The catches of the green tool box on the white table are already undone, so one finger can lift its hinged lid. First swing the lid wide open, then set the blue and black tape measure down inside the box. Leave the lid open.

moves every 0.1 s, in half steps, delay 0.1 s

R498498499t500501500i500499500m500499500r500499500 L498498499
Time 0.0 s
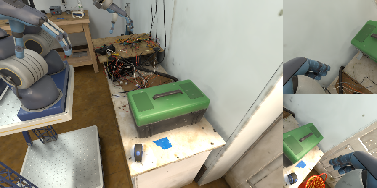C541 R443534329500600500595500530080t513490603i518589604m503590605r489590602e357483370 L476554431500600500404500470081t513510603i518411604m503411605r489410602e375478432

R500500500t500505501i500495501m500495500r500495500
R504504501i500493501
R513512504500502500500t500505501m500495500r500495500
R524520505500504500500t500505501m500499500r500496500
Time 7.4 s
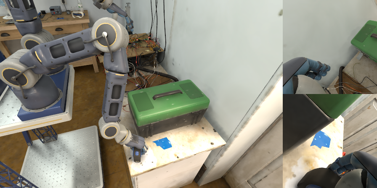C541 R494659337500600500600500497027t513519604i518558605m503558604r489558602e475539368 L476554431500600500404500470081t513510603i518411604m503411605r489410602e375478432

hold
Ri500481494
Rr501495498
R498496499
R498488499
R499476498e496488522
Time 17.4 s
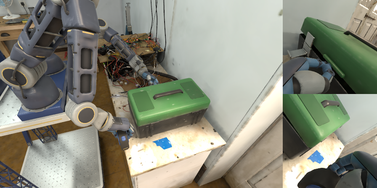C541 R479622333500600500594500535026t512519604i517557606m504558604r489558602e456507364 L514634421492540409401485502000t528434580i522410603m504466554r491468550e431570499

L500470492502500501500
L501468490504500501500i504496497
L503468488506500500500i504493497
L504468487506500500500i503497499
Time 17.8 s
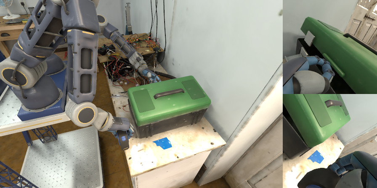C541 R479622333500600500594500535026t512519604i517557606m504558604r489558602e456507364 L514628420492541409401484501000t528434580i524409600m504466554r491468550e432564498

L504468485506500502500i503493497
L504468485508502502500i502499500
L503470484508502502500
L502476486506502502500i502500501
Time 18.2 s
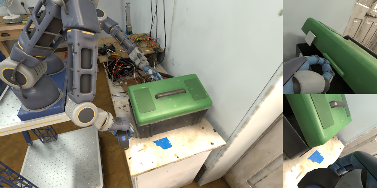C541 R479622333500600500594500535026t512519604i517557606m504558604r489558602e456507364 L515622418492546411401483500000t528434580i525406599m504466554r491468550e434555495

L499480487504502501500i502500501
L499482489504502499500
L500488492
Li502499500
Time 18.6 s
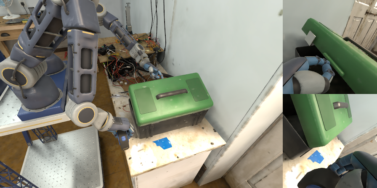C541 R479622333500600500594500535026t512519604i517557606m504558604r489558602e456507364 L516618416491549413402482500000t528434580i525406601m504466554r491468550e434548492

Li501501501
hold
Li501501501
L498492493502502501500
L499484489504502501500
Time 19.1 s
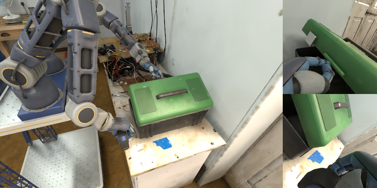C541 R479622333500600500594500535026t512519604i517557606m504558604r489558602e456507364 L516617416492550414402482499000t528434580i524407602m504466554r491468550e435548492

L502474486506502502500i502501500
L503468482508502502500
L502464478508502502500
L503462474508502502500
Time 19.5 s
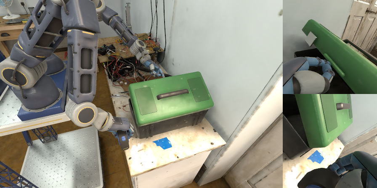C541 R479622333500600500594500535026t512519604i517557606m504558604r489558602e456507364 L517612413491553416402481499000t528434580i524407602m504466554r491468550e436540487

L504462470510502503500
L505462468512500503500
L506464466511500505500i501501500
L508466465509502505500
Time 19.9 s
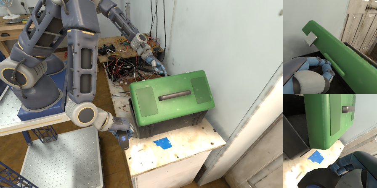C541 R479622333500600500594500535026t512519604i517557606m504558604r489558602e456507364 L518604408490559420402479497000t528434580i525407602m504466554r491468550e437528477

L511468463510502503500
L509470463510502503500i500501501
L507472462511502505500
L505474462511502505500i499500500
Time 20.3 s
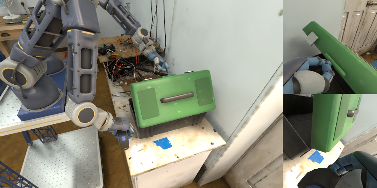C541 R479622333500600500594500535026t512519604i517557606m504558604r489558602e456507364 L521597401489564424403477495000t528434580i526408602m504466554r491468550e438518464

L505476460510502503500i498500500
L507478462509502505500
L508480467509502505500
L505482468509502505500i498501500
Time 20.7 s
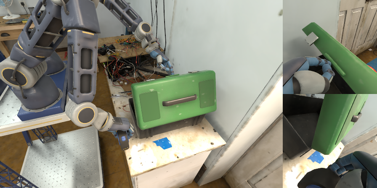C541 R479623333500600500594500535026t512519604i517557606m504558604r489558602e456507364 L523591393487569429403475494000t528434580i525407602m504466554r491468550e437511450

L504484472507500504500
L504486472508500502500
L505488474508500502500
L506488473508500502500i501500500
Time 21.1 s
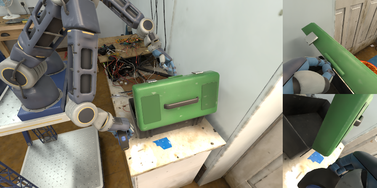C541 R479623333500600500594500535026t512519604i517557606m504558604r489558602e456507364 L524588387485573433404473493000t528434580i523408602m504466554r491468550e437509439

L507490475506500502500i501499500
L507490475506500502500
L507492475506500502500
L505494474506500502500
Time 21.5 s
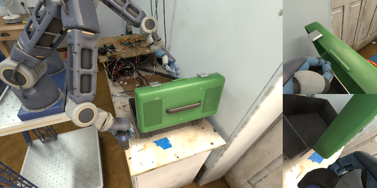C541 R479622333500600500594500535026t512519604i517557606m504558604r489558602e456507364 L526586381484576436404472491000t528434580i524407602m504466554r491468550e437509431

L504494478506500502500
L504494478506500502500
L505494476506500500500
L505494476506500502500
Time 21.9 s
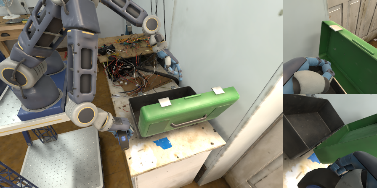C541 R479622333500600500594500535026t512519604i517557606m504558604r489558602e456507364 L527585377483578439405471490000t528434580i524407602m504466554r491468550e438510424

L506494481504500501500
L503496484504500501500
L500498492
L499498498
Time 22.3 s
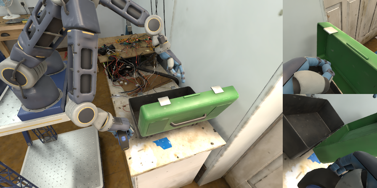C541 R479623333500600500594500535026t512519604i517557606m504558604r489558602e456507364 L529584372482580443405470489000t528434580i524407602m504466554r491468550e439512419

hold
hold
L496496505
L492492514501500498500
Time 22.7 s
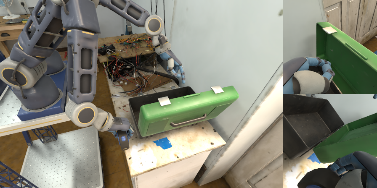C541 R479623333500600500594500535026t512519604i517557606m504558604r489558602e456507364 L529584372482580443405470489000t528434580i524407602m504466554r491468550e439512419

L488488528
L482482541503500497500
L478480556505500497500
L472478567505498497500
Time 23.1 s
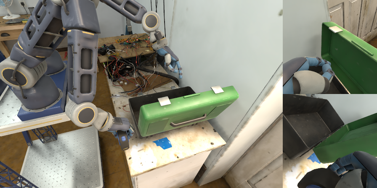C541 R479623333500600500594500535026t512519604i517557606m504558604r489558602e456507364 L527582377483581444405472489000t528434580i524407602m504466554r491468550e436508422

L466478574506498495500
L461478576506500495500
L459480578506500495500
L459480578506498495500e456466529
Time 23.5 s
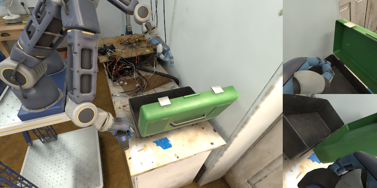C541 R479623333500600500594500535026t512519604i517557606m504558604r489558602e456507364 L519578395486584448404476487000t528434580i524407602m504466554r491468550e428500430

L455478577506498495500
L454476578506498495500
L456478581506498495500
L457480583507500496500
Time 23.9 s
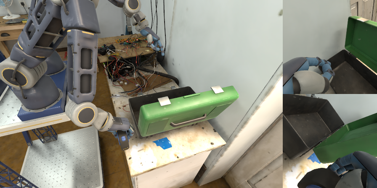C541 R479622333500600500594500535026t512519604i517557606m504558604r489558602e456507364 L510573413491587451403481484000t528434580i524407602m504466554r491468550e418492438

L455482585507500496500
L451484584506498495500
L449486583506498495500
L449488581505500497500
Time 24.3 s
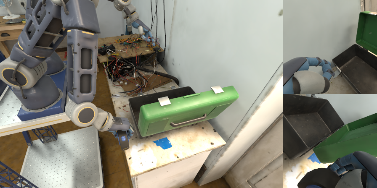C541 R479622333500600500594500535026t512519604i517557606m504558604r489558602e456507364 L500570432495589455403485482000t528434580i524407602m504466554r491468550e407487444

L455488577505500497500
L460486567506498495500
L466488555
L473492542502500499500
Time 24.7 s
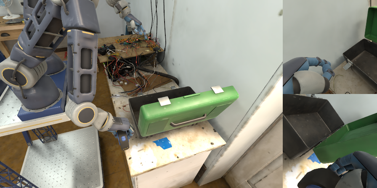C541 R479622333500600500594500535026t512519604i517557606m504558604r489558602e456507364 L491567448498591459403489480000t528434580i524407602m504466554r491468550e398484448

L481496530502500499500
L487496517502500499500
Rt502527491m499494498r501495499 L493498508
hold
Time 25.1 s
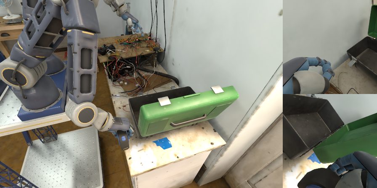C541 R479622333500600500594500535026t512519604i517557606m504558604r489558602e456507364 L488567453499592460402490480000t528434580i524407602m504466554r491468550e395483448

hold
hold
R495496503500498500500
R493496508500494500500
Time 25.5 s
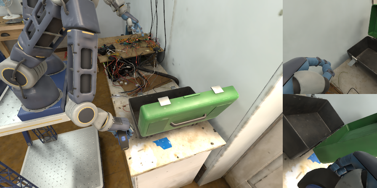C541 R479622333500600500594500535026t513519604i517557606m502558604r490557602e456507364 L488567454499592460402490480000t528434580i524407602m504466554r491468550e395483449

R493496519500486500500
R492496527501480498500
R491494537501476498500
R491494547500474500500
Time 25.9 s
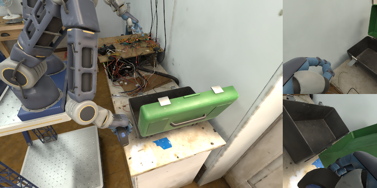C541 R478622338500600501589499545026t513519604i517557606m502558604r490557602e455507365 L488567454499592460402490480000t528434580i524407602m504466554r491468550e395483449

R490494555500472500500
R492492562500472500500
R494492565500480500500
R496492565500490500500
